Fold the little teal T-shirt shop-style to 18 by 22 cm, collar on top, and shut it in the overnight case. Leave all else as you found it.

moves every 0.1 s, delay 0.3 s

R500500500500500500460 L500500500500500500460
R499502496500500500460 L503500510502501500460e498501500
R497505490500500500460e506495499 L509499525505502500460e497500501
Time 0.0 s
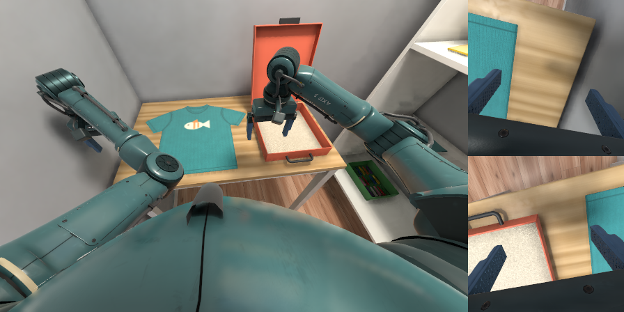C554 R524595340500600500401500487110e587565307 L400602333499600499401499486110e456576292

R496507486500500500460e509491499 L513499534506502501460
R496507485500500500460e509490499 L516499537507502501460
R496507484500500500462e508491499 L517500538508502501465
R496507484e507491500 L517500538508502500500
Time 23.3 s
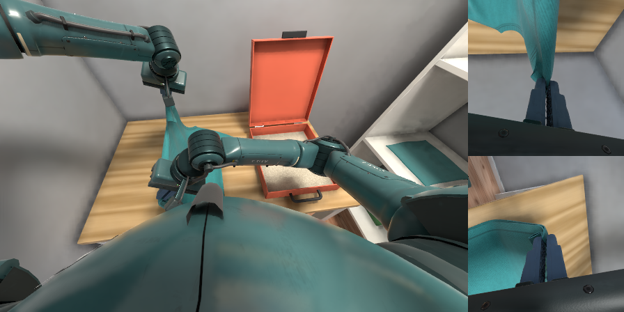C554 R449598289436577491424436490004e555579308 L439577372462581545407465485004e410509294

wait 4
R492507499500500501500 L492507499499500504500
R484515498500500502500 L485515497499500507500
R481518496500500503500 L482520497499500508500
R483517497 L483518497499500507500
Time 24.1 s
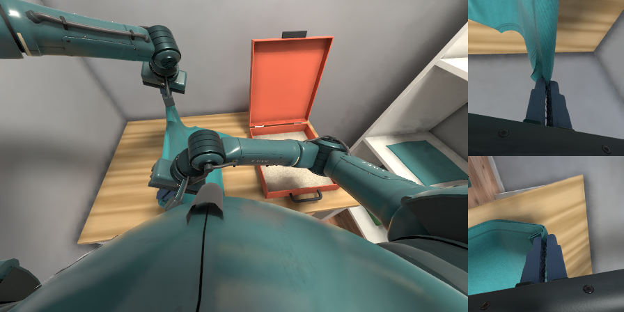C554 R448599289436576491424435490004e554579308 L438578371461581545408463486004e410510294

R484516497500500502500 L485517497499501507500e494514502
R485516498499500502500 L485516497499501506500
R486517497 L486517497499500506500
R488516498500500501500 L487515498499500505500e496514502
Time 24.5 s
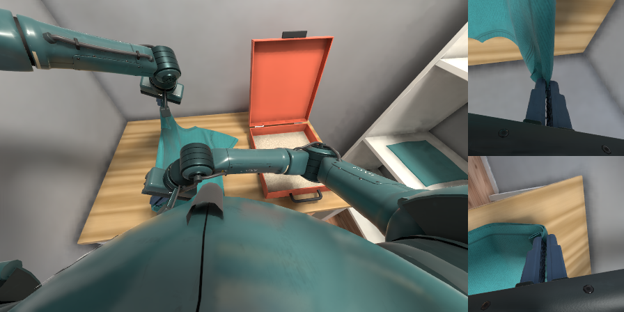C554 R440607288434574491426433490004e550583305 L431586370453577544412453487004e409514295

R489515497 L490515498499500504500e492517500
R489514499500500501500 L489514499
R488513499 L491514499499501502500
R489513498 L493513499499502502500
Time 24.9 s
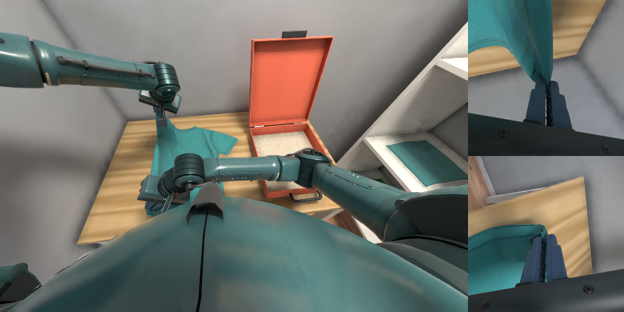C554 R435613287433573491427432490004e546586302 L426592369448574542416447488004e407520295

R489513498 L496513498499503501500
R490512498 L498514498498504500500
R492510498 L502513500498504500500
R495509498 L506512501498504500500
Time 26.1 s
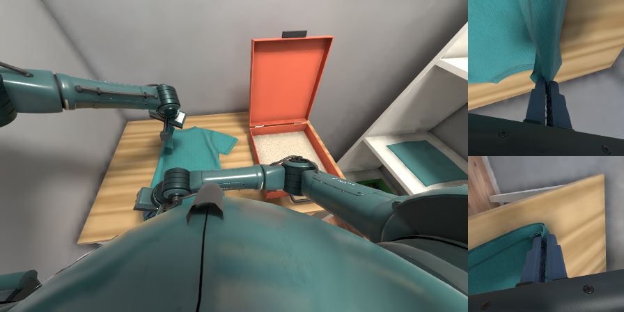C554 R429626286438578492422438489004e538588299 L434611370469585544408462510004e405530296

R503504500501500495500 L512519501496503489500
R503503500501500495500 L510520501496503490500
R504502500501500494500 L508520501497502490500
R504502501501500494500 L508519501497501490500
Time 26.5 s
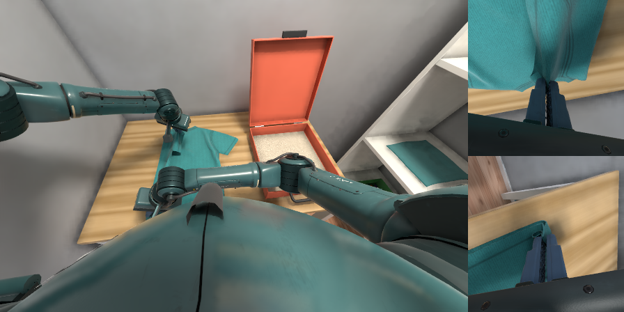C554 R431628286446584493417446489004e536586300 L440620371489591539403481517004e404536296

R504502500501500494500 L506517500497501490500
R503501500500500495500 L504515500497501491500
R501500500500500497500 L501510500498500495500
hold
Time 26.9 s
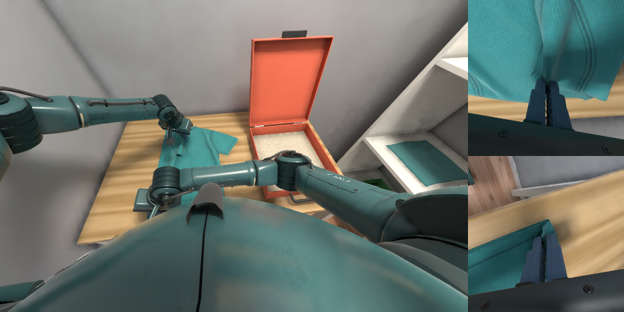C554 R432628286453588494413452488004e533584301 L443627371501593535402494520004e403543295

hold
hold
hold
R501502500501500497500 L500501501500500502500
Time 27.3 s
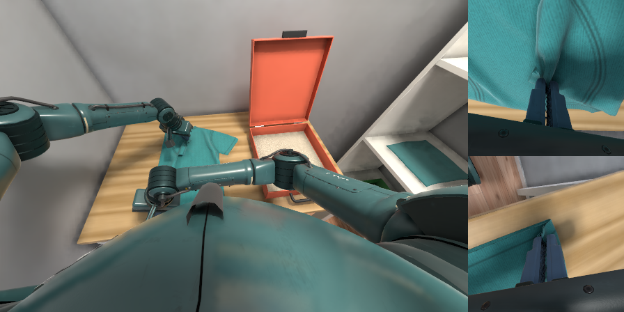C554 R432628286455589494412455488004e532583301 L444629371505594534402498520004e403546295

R501504500501500493500 L500501501500500504500
R500504500501500491500e485496496 L500502500500500505500
R500504500501500491500 L500502500500500505500
R500504500501500491500 L500503500500500506500
R500504500501500492500 L500503501499500505500
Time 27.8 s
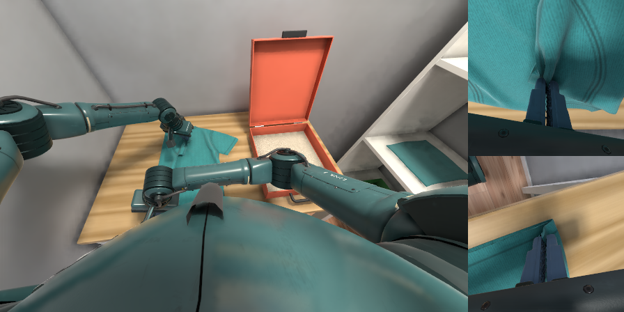C554 R433630286462592495408462488004e529582300 L444630371501594534402494520004e405545296

R500502500501500495500 L500502500500500503500
hold
R501501500 L500500500
hold
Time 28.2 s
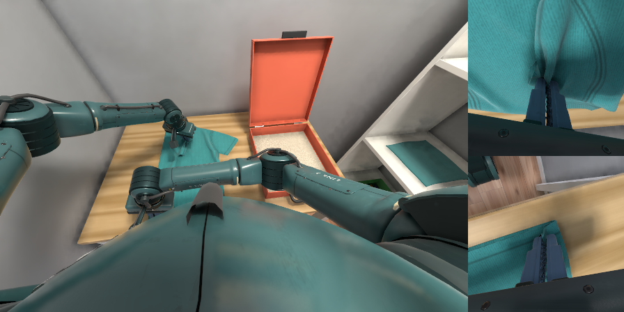C554 R433631286472596496405471487004e523580299 L444631371495594533403488520004e408545297

R501501500500500499536 L501500500499500500540
R504499500 L504500499499500500540
R508498501500500500500 L508499498500500500539e505495503
R510497502 L510499498e505496503
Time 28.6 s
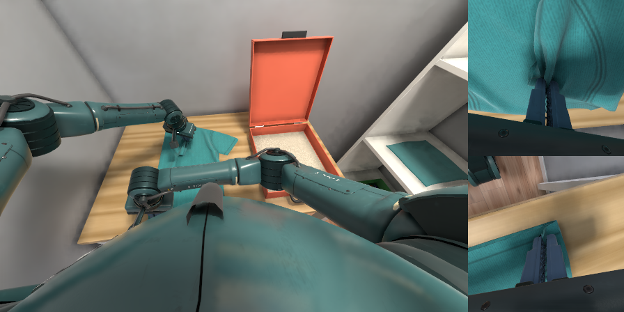C554 R433631286472596497405472487006e523580299 L444631371495594533403487520007e408545297

R509497501 L510499498
R506498501 L507500498
L504499499
hold
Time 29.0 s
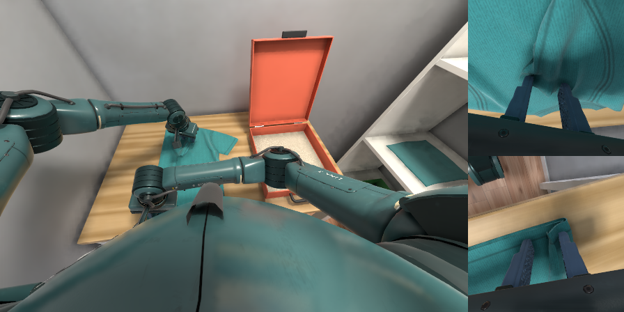C554 R437630287472596497405472487040e527580301 L448630370495594533403487520046e409544298

L501500500
hold
hold
R501489500500500500493 L501489500500500500494
R503478500 L503478499
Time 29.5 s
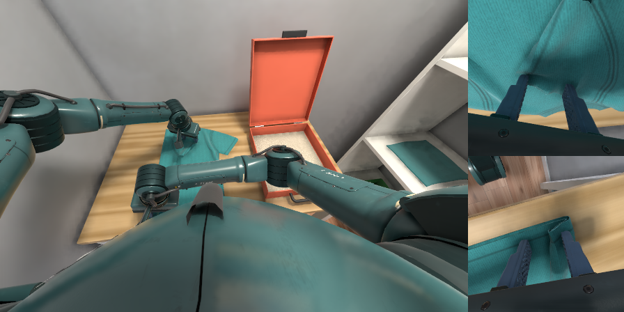C554 R437630287472596497405472487040e527580301 L448630370495594533403487520046e410544298

R506475501500500499500 L506473500
R511479502500500498500 L510479500
R518485503500500497500 L515484501500500499500
R524489504500500496500 L521490500500500498500e509494504
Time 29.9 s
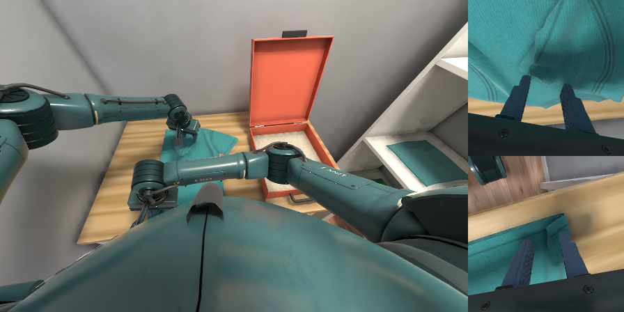C554 R438623287473596497405472487033e527578303 L450623370495594534403487520040e409540298

R530494504501500495500 L526494500501500497500e512496505
R533498503501500494500 L528497499501500497500e514500506
R535501504501500493500 L529499500501500497500e516501506
R535501505501500493500e521501505 L530500500500500497500
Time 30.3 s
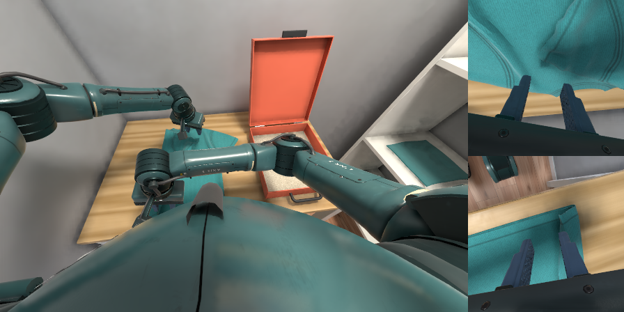C554 R448618288478597497403477487033e533575307 L458618370497594534403490520040e412537300

R534499505501500493500 L530499500501500497500
R534499505500500493500 L530498499501500497500
R534498506500500493500 L530497499501500497500
R534499506501500493500 L529498500501500497500
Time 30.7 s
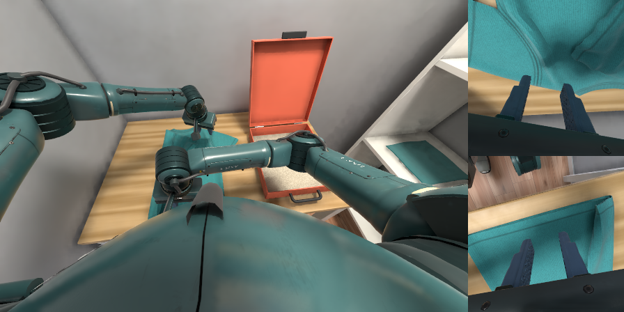C554 R462618290487599499402487487033e542575309 L470618370501594535402494520040e418539302

R534499505501500493500 L529498499501500497500e518499504
R532499504501500494500 L528498499501500497500
R520500502500500496500 L518498499
R508500501
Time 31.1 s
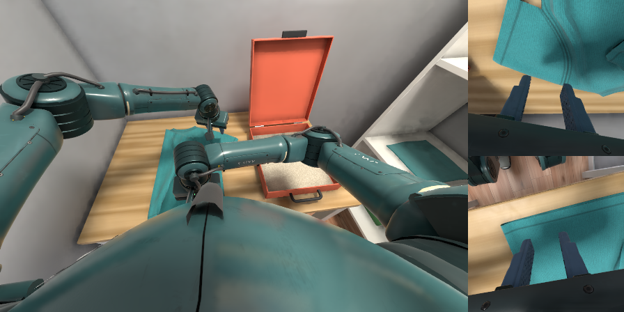C554 R478618293497600500401497487033e551573312 L484617370505593536402498520040e426539304

hold
hold
R501507500 L505507502
R503515501 L508514504
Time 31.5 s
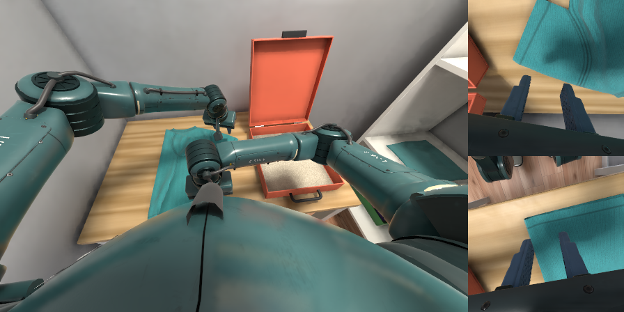C554 R482618293500600500401500487033e555572312 L487616370506593537402499519040e428539304

R504519501 L510519504
R505518500 L509518505
R504517499e506510494 L509518504
R504517499 L508517504
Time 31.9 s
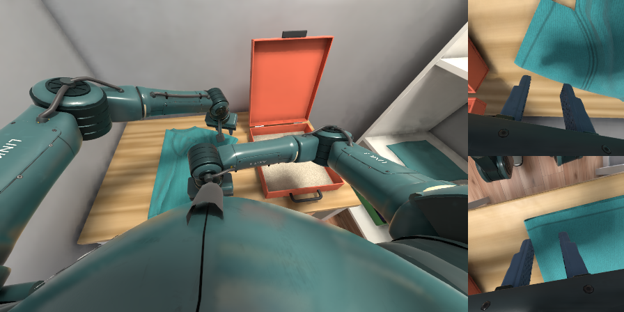C554 R483622294500600500401500487033e556574311 L489621371506593537402499519040e432543304

R502516499 L506516502
R502515500 L503515501
R501513500 L501512501
R500510500 L500509500
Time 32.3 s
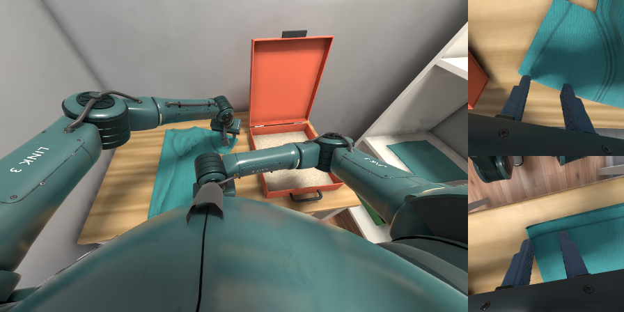C554 R484629293500600500401500487033e558577309 L493628373506593536402499519040e438549304

R500506500 L500505500
hold
hold
hold
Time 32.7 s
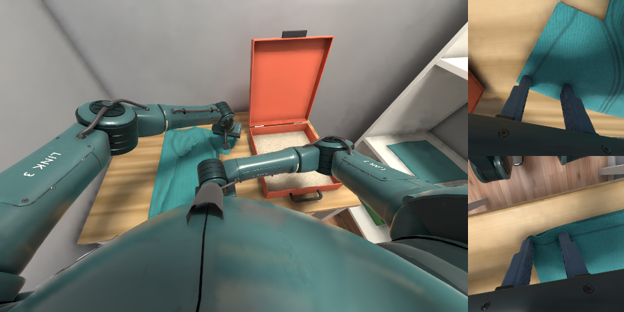C554 R484633293500600500401500487033e559579308 L493632373506593537402499520040e439552304

R497502500500500500490 L497502501499500500490
R495502499 L494502501499500500490
L495502501500500500490
hold
hold
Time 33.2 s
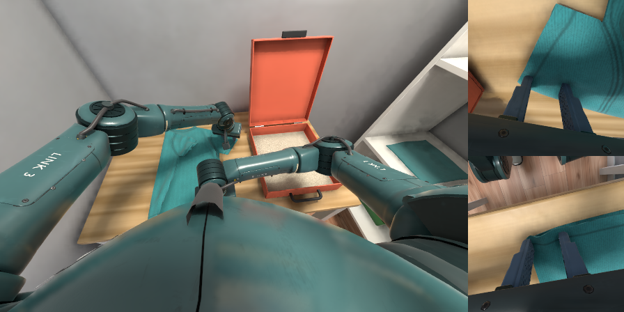C554 R483633293500600500401500486033e558579308 L492632373506593536402499520030e439552304

hold
R500502500500500500497
hold
hold
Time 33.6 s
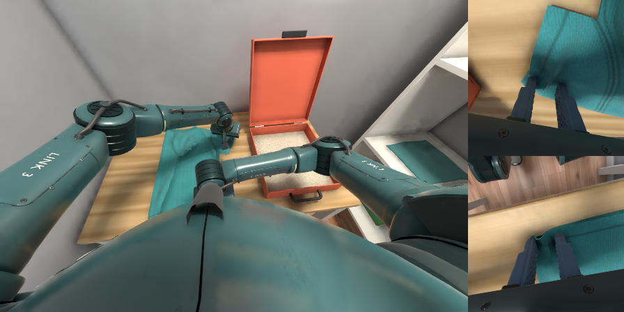C554 R483633293500600501401500487024e558579308 L492632373507593537402499520026e438552304

L499502500499500500504
R499502500500500500490 L497502500499500500490
R497502500500500500490 L495503501
R496502499 L494502501
hold
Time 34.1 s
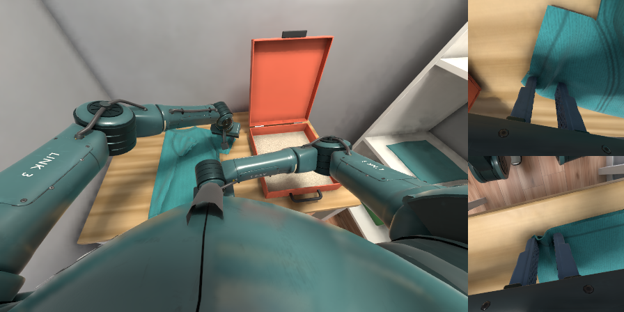C554 R483633293499600501401499486017e557579308 L492632373507593536402499520025e438552304

L498502500500500501497
hold
hold
R499502500499500500505
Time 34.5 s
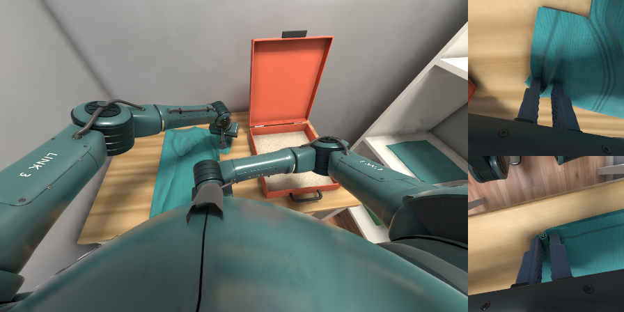C554 R482633293499600501401500486011e556579308 L490632374507593536402499520013e437552304

hold
hold
R500502500500500500496 L499502500500500500505
hold
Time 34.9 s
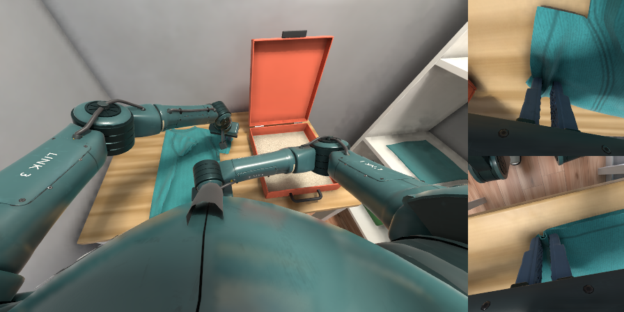C554 R482633293499600500401499486016e556579308 L490632374506593537402499520013e437552304

hold
L500502499499500500497
R500502500500501499494 L498503500499500500491
R498502500500501499494 L496503501499500500491
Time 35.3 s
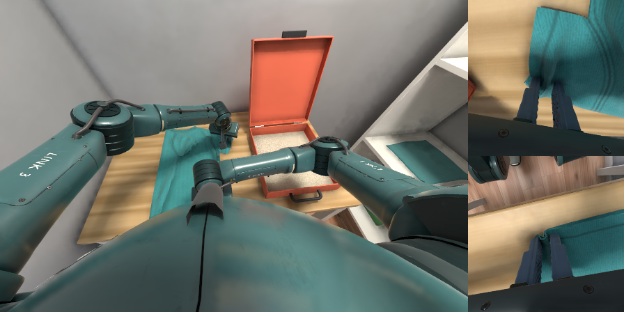C554 R482633293499600500401499486012e556579308 L490632374506593537402499520018e437552304

R497502500500500500500 L495503501
L497503500500499500495
hold
L498503500500500501500
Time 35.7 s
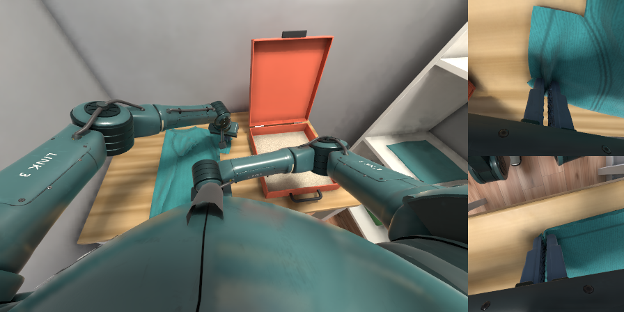C553 R481633293500600500401500487004e555579308 L489632374507593536402499520007e437552304

hold
hold
R498498500 L498492500502499499500e493489501
R497493501 L496482500505499499500
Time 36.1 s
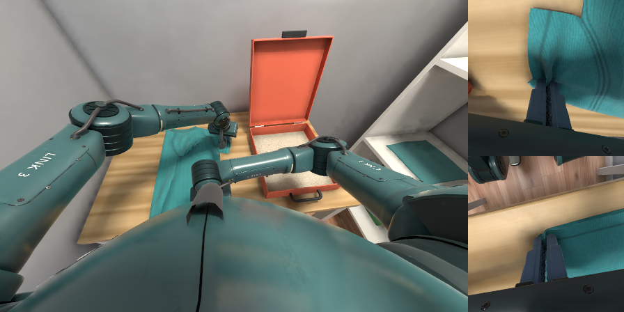C553 R481633293500600500401500487004e555579308 L489632374507593537402499520003e436552304

R496491501 L494475500507499499500
R496491500 L492475498507498499500
R495492499 L489475498506496498500
R495492499 L486476498505495499500
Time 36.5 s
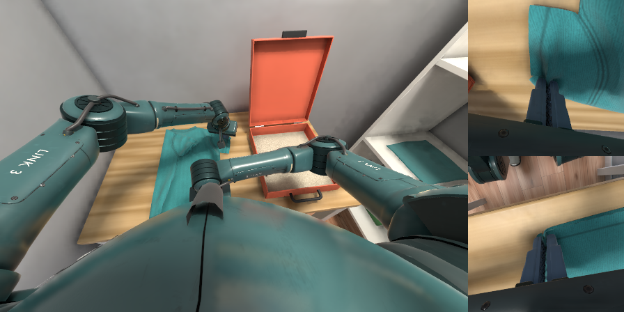C554 R480632293500600500401500487004e555578309 L488627374507591541402499519003e432546304

R494492500500500499500 L483477498504494499500e483480498
R494492499500500498500 L481477498503493500500e482482497
R492492499500500497500 L477478497501492500500e483484496
R490492499501500497500 L474480497498491500500e483486495
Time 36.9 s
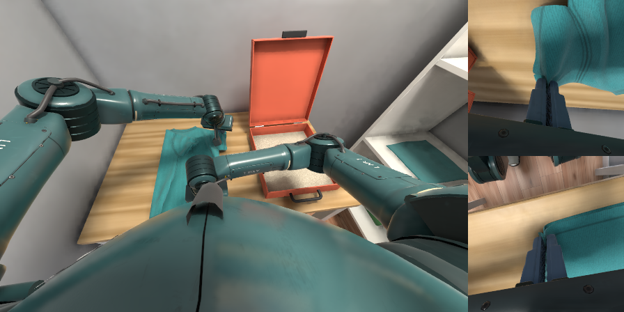C554 R478628293500600500401500487004e552577310 L483617373506587549401499514003e424538303

R489492499501500496500 L471483497497490500500e484487495
R489493498501500496500e480491503 L470486497496489500500e485489494
R490495499500500495500e481488504 L470490497497488500500e486491494
R491498499500500496500e482488503 L471494496497488500500
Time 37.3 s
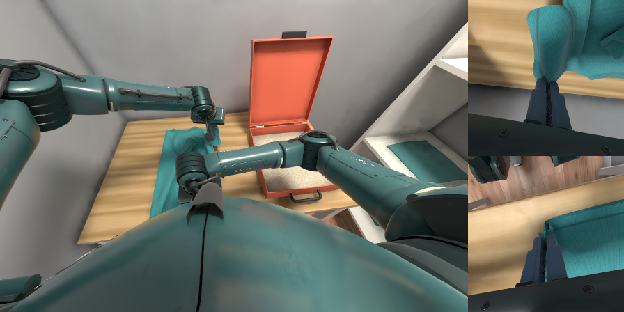C554 R475625292504600501401504487004e545575310 L473608372500587550400499502003e416532301

R491499499500500496500e483489501 L471499497498488500500
R491501498501500496500e483491500 L472502497498488500500
R490502499501500496500e482491500 L473507497498488500500
R490503499501500496500e482491499 L473510497497489500500
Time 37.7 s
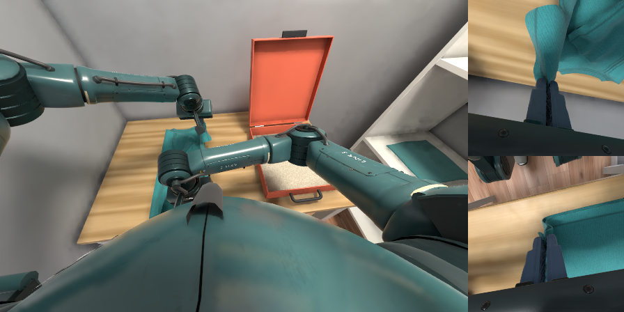C554 R471623292510599502401510487004e537570311 L461604370493589546401499485003e410529298

R491504499500500496500e484494497 L475512497496490499500
R492505499500500496500 L476513497495491498500
R493504499500500497500 L479515497494492498500
R493504499501500498500 L481516497494493498500
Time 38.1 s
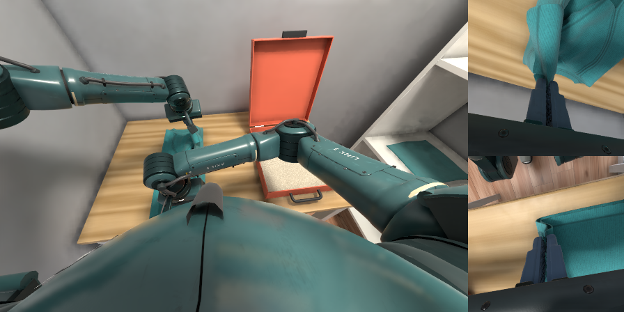C554 R467624291516599503402516487004e530567310 L450608369486590541405499469003e406530297

R494504499501500498500 L484516497494494498500
R495505500 L486516497494495498500
R495505499500500498500 L488515498495496498500
R495504499 L489515499496497498500
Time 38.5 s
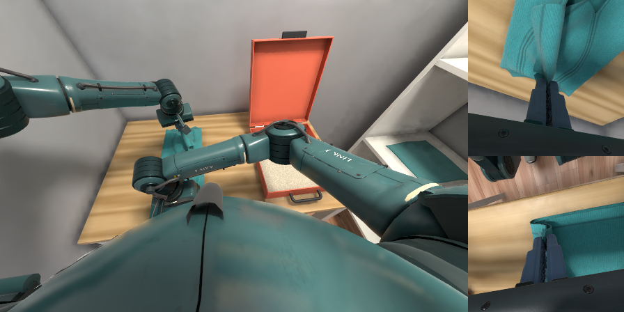C554 R464626291520598503403521487004e525567308 L441614368485594532409499459003e404535296

R496504499500500499500 L491516499497497498500
R496504500500500499500 L492516499497498498500
R497505500 L494516500498498498500
R498504499 L496514500498499499500
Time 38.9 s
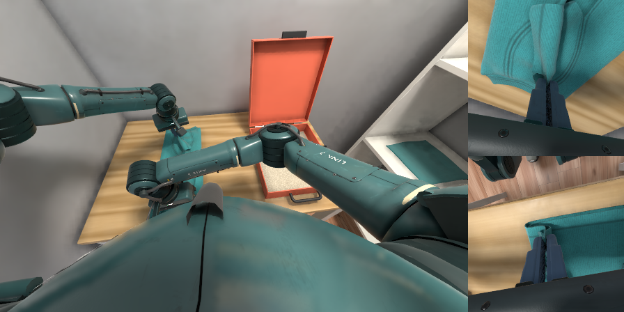C554 R462628291523597503404523487004e522567307 L436620367486596524411498454003e404539296

L498509500
hold
R500500500
hold
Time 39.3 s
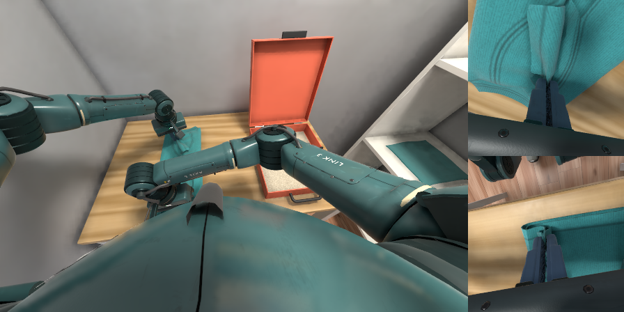C554 R461630290524597503404524487004e521568306 L434627367488597520412499453003e404543296

hold
R502501500500500502500 L502501501499499500500
R503501500500500504500 L504502502498499501500
R504502500499500504500 L506503502498500502500
R505502500499500504500 L505503502499500502500
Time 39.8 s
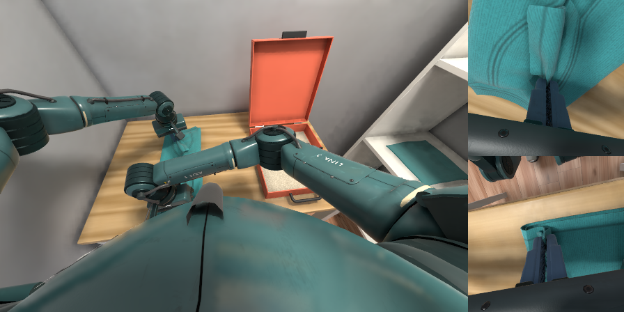C554 R461630291523597503404524487004e522568306 L434627367488597520412499453003e405543296

R505502500499500505500 L505503501499500502500
R505502500500500505500 L505503501498500501500
R503501500
hold
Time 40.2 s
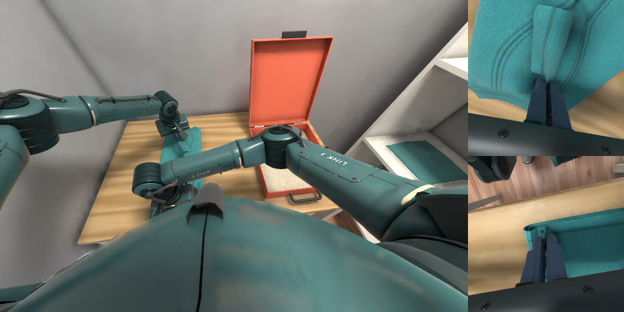C554 R462630291517598503402517487004e527569308 L436628368485597518412496452003e409544298

hold
hold
hold
R498500500499500504520 L498500499500500501522
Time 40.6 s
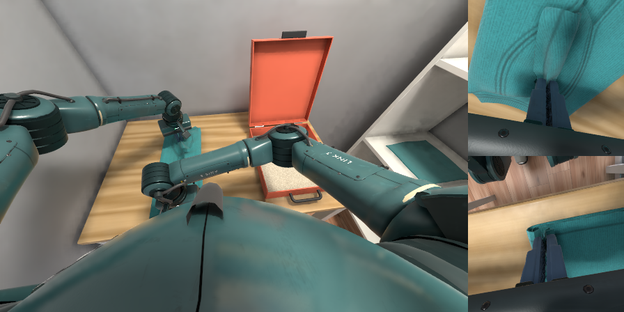C554 R463631290514599503402514487004e529569309 L437629368485597517412494453003e410545298

R495500500499500509500 L495500498
R491501500498500511500 L490500495500499503500e496493499
R487501499498500511500 L487499493499499505500
R486500498498500512500 L487498493499500508500
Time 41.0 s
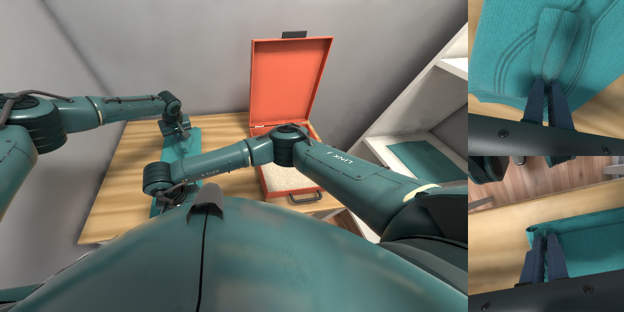C554 R463631290508600502401508487015e531570309 L436629367484597517412494453017e409545298

R486499498499500514500 L487499493499500509500
R487499498499500512500 L488500492499500508500
R487499498499500509500 L487499493499500506500
R487500498 L486499493
